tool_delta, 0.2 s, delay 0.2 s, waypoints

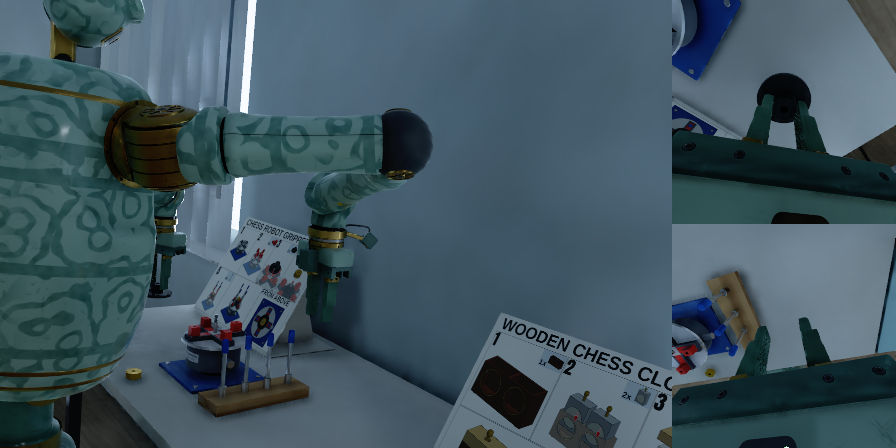R 1 320 1179, -1 100 0, 59 1 -80, 36. L -371 378 1508, 0 100 0, -90 0 43, 25. Base. Camera 528, 1 13 99, 100 -10 0

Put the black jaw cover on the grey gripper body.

R501532518498500500500 L539361471501500468475 B500500500
